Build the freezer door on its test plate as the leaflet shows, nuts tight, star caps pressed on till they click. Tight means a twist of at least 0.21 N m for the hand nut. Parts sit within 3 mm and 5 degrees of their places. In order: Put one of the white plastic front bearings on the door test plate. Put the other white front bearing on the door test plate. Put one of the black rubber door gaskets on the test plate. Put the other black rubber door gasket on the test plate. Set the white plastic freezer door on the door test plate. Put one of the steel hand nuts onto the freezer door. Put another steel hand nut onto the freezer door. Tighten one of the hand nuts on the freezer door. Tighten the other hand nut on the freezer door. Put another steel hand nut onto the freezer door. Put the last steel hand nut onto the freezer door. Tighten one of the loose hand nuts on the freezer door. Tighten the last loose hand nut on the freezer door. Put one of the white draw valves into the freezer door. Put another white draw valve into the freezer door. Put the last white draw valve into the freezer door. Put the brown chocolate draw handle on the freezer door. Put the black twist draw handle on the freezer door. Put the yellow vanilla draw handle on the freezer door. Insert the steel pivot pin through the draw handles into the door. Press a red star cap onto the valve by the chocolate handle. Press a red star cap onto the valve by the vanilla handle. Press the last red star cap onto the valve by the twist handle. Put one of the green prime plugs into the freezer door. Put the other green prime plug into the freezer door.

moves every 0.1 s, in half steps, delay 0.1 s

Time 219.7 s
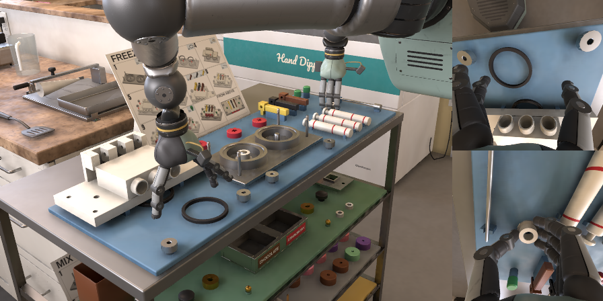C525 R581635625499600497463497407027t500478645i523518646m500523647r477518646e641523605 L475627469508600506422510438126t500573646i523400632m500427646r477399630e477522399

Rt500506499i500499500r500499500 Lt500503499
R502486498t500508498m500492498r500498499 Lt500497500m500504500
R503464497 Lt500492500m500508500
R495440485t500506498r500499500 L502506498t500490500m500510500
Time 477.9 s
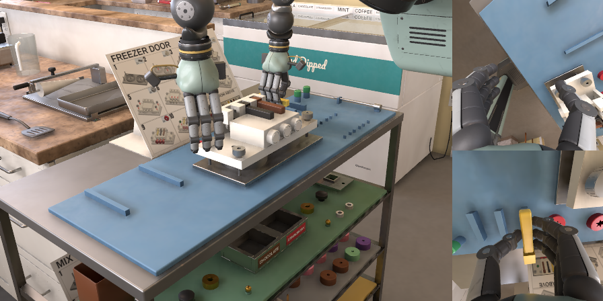C525 R535619609495600495434493425013t500483644i523514646m500514646r477514646e604509598 L485593472500600501477499597098t500559645i523442647m500443647r477442647e477495404

R500384492e513438497
R490402461e502446490
R477422429
R469456403
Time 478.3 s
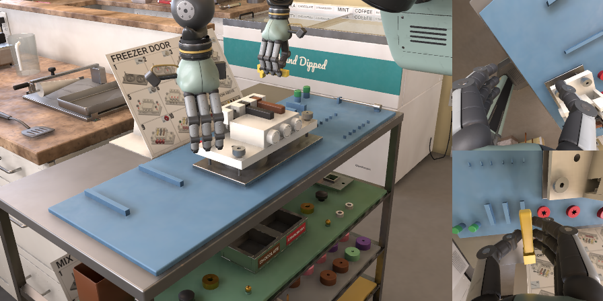C525 R533597603495600495434493425013t500483644i523514646m500514646r477514646e606496597 L485593472500600501477499597098t500559645i523442647m500443647r477442647e477495404

R463482391
R464496387
R464498387e445500473
R463498385e440500468
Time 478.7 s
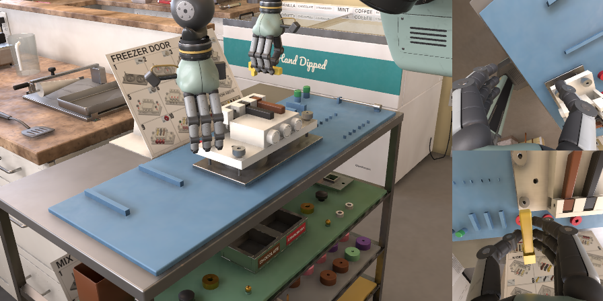C525 R526593583495600496434494425013t500483644i523514646m500514646r477514646e599496594 L484593472500600501477499597098t500559645i523442647m500443647r477442647e477495404

R463500383e437504463
R463502381e432508456
R463500385e435508452
R466502396498500502500e439508451
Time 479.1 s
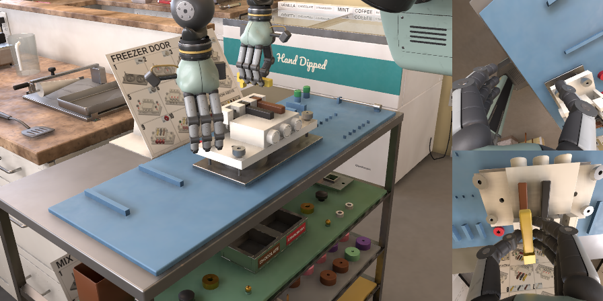C525 R516593554496600495434494425013t500483644i523514646m500514646r477514646e581496583 L484593472500600501477499597098t500559645i523442647m500443647r477442647e477495404

R472504414
R484510443
R494516472
R500516490
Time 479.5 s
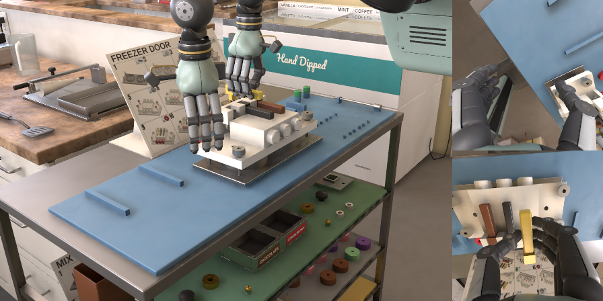C525 R510595537495600495434493425013t500483644i523514646m500514646r477514646e573499576 L484593472500600501477499597098t500559645i523442647m500443647r477442647e477495404

R505512497
R506506501
R504500501
hold
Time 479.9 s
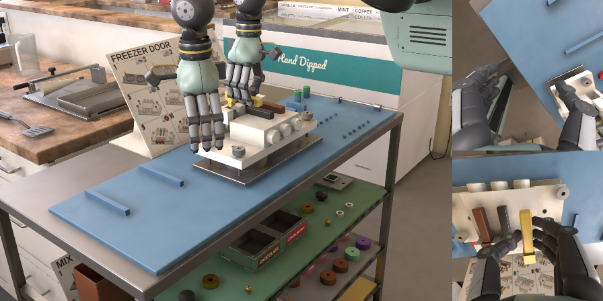C525 R510598537495600494434493425013t500483644i523514646m500514646r477514646e573500576 L484593472500600501477499597098t500559645i523442647m500443647r477442647e477495404

hold
hold
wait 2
R505498503
hold
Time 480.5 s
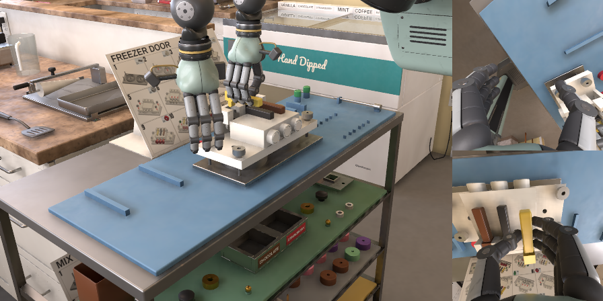C525 R510598537495600494434493425013t500483644i523514646m500514646r477514646e573500576 L484593472500600501477499597098t500559645i523442647m500443647r477442647e477495404

hold
hold
R504510499502502502500
R504520499
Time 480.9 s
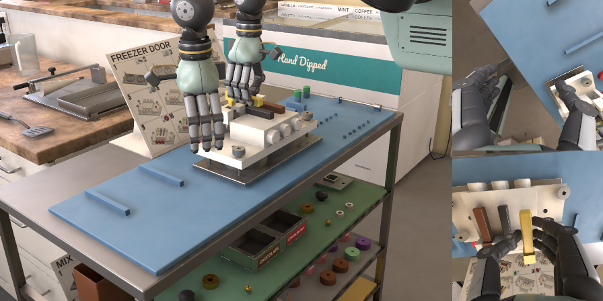C525 R510598537495600495434492425013t500483644i523514646m500514646r477514646e573501576 L484593472500600501477499597098t500559645i523442647m500443647r477442647e477495404

R504520499502502502500
R502512500
R504506501
hold
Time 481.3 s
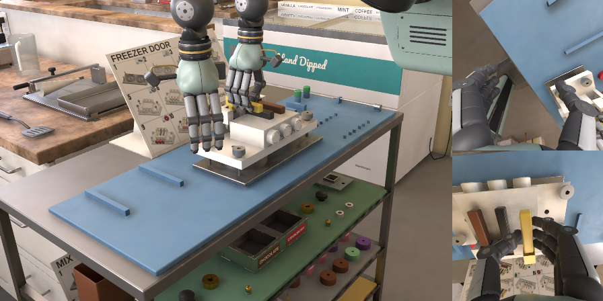C525 R510602537493600496433492426013t500483644i523514646m500514646r477514646e573503577 L484593472500600501477499597098t500559645i523442647m500443647r477442647e477495404

hold
hold
R503504497
R503510497500498502500
R502514498
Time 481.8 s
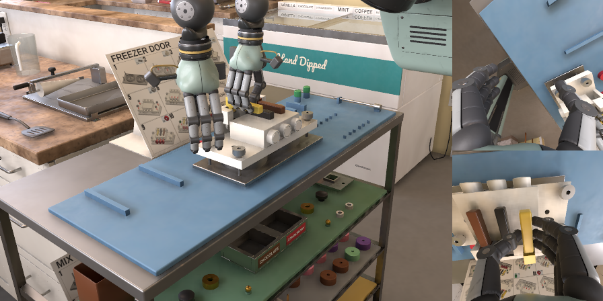C525 R510603536493600496434492426013t500483644i523514646m500514646r477514646e573504577 L484593472500600501477499597098t500559645i523442647m500443647r477442647e477495404

R504512501
R504506499
Rm500496499
hold
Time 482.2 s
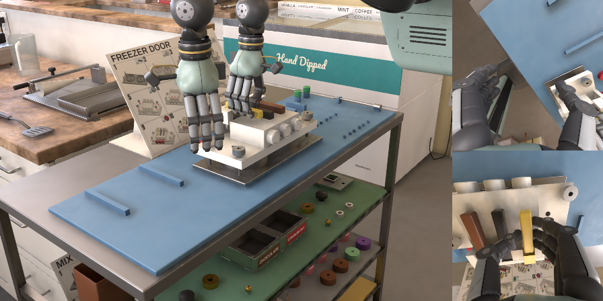C525 R510605536493600495434492425014t500483644i523514646m500514646r477514646e573505577 L484593472500600501477499597098t500559645i523442647m500443647r477442647e477495404

hold
hold
R502508500498504500500
R500516498496506499500
R502516498
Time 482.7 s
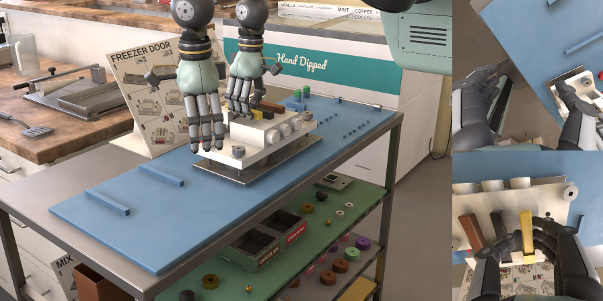C525 R510607536493600494432491427014t500483644i523514646m500514646r477514646e572507577 L484593472500600501477499597098t500559645i523442647m500443647r477442647e477495404

R502510498500500500500
Rm500495499
hold
R504498501r500494498
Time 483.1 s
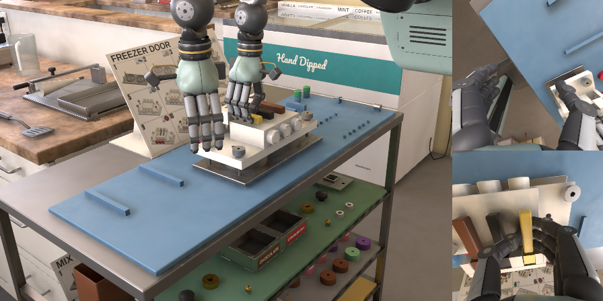C525 R510609536493600494432491427010t500485644i523512646m500513646r477512646e572508576 L484593472500600501477499597098t500559645i523442647m500443647r477442647e477495404

hold
Rt500509497i500494498
Rt500506498i500496499m500497499r500496499
Rt500502500i500499500m500499500r500499500
